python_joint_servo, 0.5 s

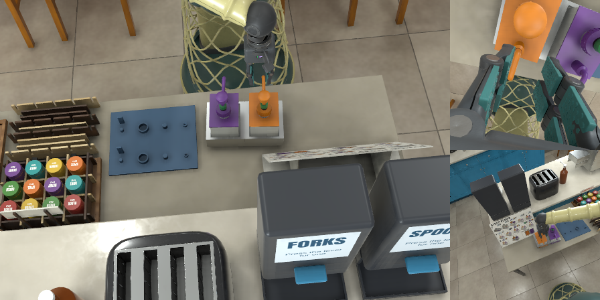R joints 144 25 49 106 -45 -70 66, 663 -54 1042, 1 1 -100, -20 -98 -1, 35. Torso joints 480. Camera 1510 -271 2289, -45 5 -89, 21 98 -5
arm.servo_j([2.518, 0.442, 0.851, 1.854, -0.790, -1.225, 1.155])
arm.gripper.move(0.035)
torso.move(0.480)

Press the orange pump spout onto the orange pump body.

arm.servo_j([2.578, 0.513, 0.842, 1.829, -0.776, -1.323, 1.107])
arm.gripper.move(0.088)
